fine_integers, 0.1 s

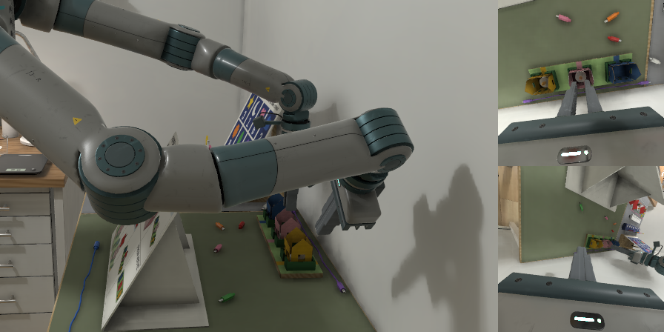R 691 -317 1021, -5 65 -76, -5 75 65, 0. L 731 86 910, 0 0 -100, 3 100 0, 19. Base. Camera 393 -1230 1412, 17 94 -29, 99 -16 5
69056,-31747,102112,1024,-29196,-10869,0,73145,8577,90990,407,31384,-14,1901,0,0,0

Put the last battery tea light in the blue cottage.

69063,-31764,102104,1021,-29197,-10866,0,73137,8665,91908,404,31417,-11,1901,2,-14,-3
